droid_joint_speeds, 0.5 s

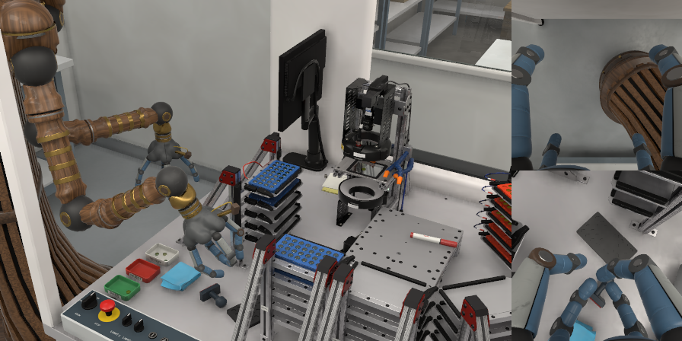R joints 73 16 -27 112 -162 97 -60, 542 -686 932, 46 -20 -86, -84 -41 -36, 50, tips 0 -34 179, 12 0 166, 0 35 178, -13 0 166. L joints -101 57 113 117 -50 -88 66, 440 13 803, 0 0 -100, 0 -100 0, 195, tips 0 110 179, 110 0 179, 0 -110 179, -110 0 179. Torso joints 411. Camera 320 -1953 1950, 20 85 -49, 97 -23 -1

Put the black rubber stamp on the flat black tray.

[-0.03, 0.11, -0.02, -0.15, -0.02, 0.15, 0.02, 0.75, 0.000, 0.000, 0.000, -0.018, 0.000, -0.015, 0.000, 0.000, 0.000, 0.018, 0.000, -0.015, 0.00, 0.00, 0.00, 0.00, 0.00, 0.00, 0.00, 0.00, 0.000, 0.000, 0.000, 0.000, 0.000, 0.000, 0.000, 0.000, 0.000, 0.000, 0.000, 0.000, 0.000]
